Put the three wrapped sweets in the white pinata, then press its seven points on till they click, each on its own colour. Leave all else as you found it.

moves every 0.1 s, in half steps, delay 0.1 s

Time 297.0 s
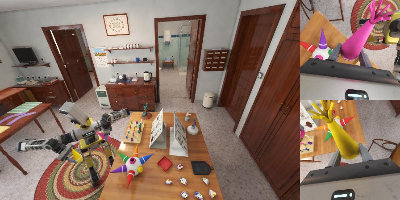C531 R363709396572570495493500400052e257687404 L395711447477597488454500589052e428692516

B527502577
B528502580
B528502582
L501500503 B528502583
B529502583
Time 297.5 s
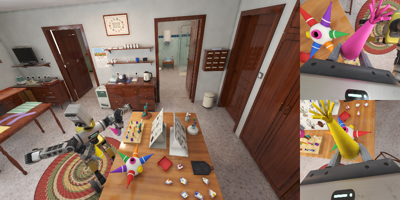C531 R403709404570570516523500403052e300687381 L419711462481597482430500572052e430692539

B529502583
B528502582
B527502580
B526502576
B525502572
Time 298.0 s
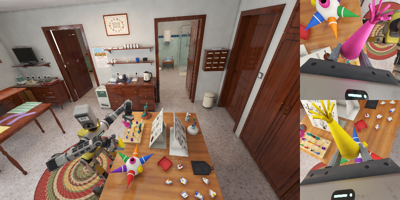C531 R437709423563570535548500413052e339687373 L436711483487597478413500550052e427692557

B523502567
L498500499 B521501562
B519501556
B517501549
L501500498 B515501541
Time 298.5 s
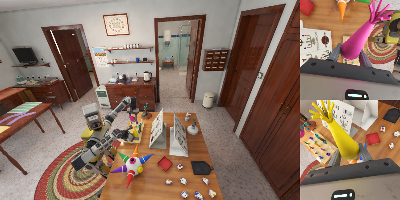C531 R461709446552570549568500427052e379687374 L446711505493597475404500527052e419692574

B512500534
R499500497 B509500526
B506500517
R499500497 B503500509
L501498498
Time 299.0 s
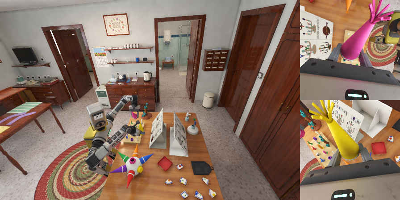C531 R471709459546570555576500435052e397687378 L449711515496597474401500516052e414692581

hold
hold
hold
R501502498
R508512490501502509500
R516526478504504518500
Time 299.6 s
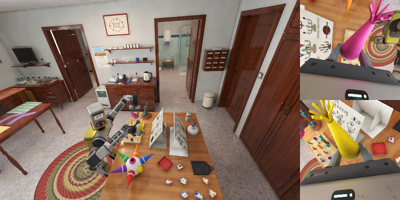C531 R471710459546570555577500436052e398687378 L449711516496597474401500516052e414692581

R523538470508506526500
R526544462508508530500
R525550460510506533500
R523552457509506535500
R521554457511506536500
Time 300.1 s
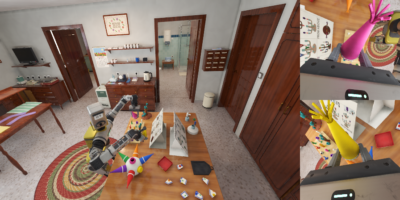C531 R478721450529576558570525433052e405694376 L449711516496597474401500516052e414692581

R520556456511506536500
R516558455513506534500
R511556455513506534500e520532496
R508556454516506533500e520528498
R506558451516504533500e520534498
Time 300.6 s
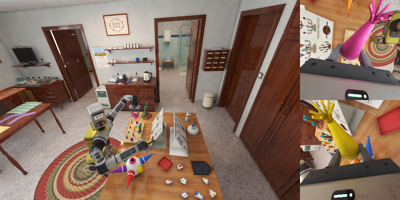C531 R482735439510575566555551434052e410702376 L449711516496597475401500516052e414692581

R505560449519506532500
R501560448519506532500
R498558444519506530500
R494558443522506529500
R490560437524508528500
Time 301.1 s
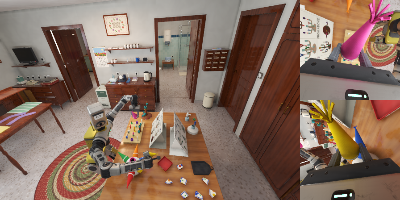C531 R482752424492561579530577444052e415716374 L449711516496597474401500516052e414692581

R485562433525510526500
R480560436524510523500
R475554443521510520500
R473544457516508514500
R472534471512506508500
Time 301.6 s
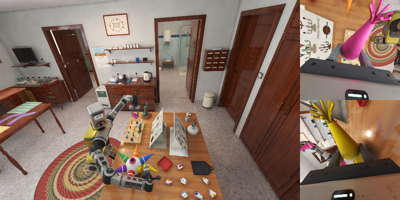C531 R477767408489540591508592461052e414729371 L449711516496597474401500516052e414692581

R478520490507504505500
R485510501503502503500
hold
R497502501
hold
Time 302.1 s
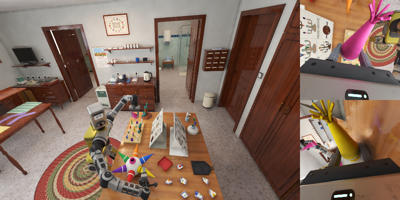C531 R473771406489535593504594465052e411730368 L449711516496597474401500516052e414692581

hold
R497500501
R493502502
R490504505499500497500
R487506506
R484504509e488490492
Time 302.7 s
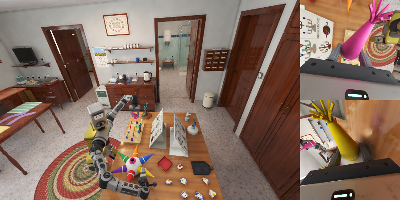C531 R471772407490536593505593465052e409730367 L449711516496597474401500516052e414692581

R483504511
R485504512
R486506510
R486504510
R486504510
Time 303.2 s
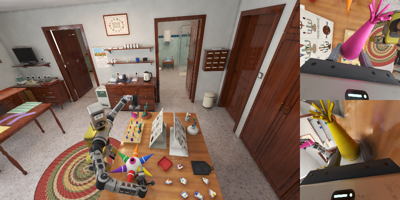C531 R467773409490536593505593465052e405729365 L449711516496597475401500516052e414692581

R492502506
R495502502500498500500
R500502500
R503500497
R506500496
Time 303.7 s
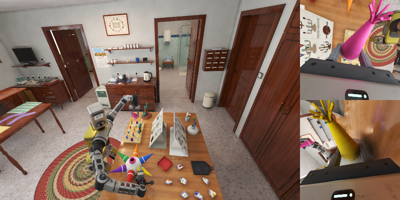C531 R466773410489535593505594465052e404729364 L449711516496597474401500516052e414692581

R508498494
hold
R503498497
hold
hold
R503498499500500500514 L500508475496500501500
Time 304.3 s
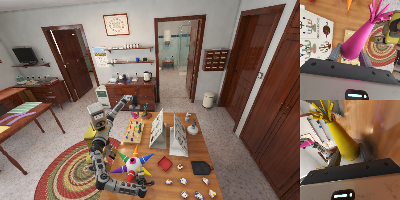C531 R467773409489536593505593465052e405729365 L449711516496597474401500516052e414692581

R503498499500500500522 L499518447491502501500
L499528423489504502500
R499500497 L500532413487504502500
R502496488 L499534404484504503500
R507490475 L499534398484504503500e530506457
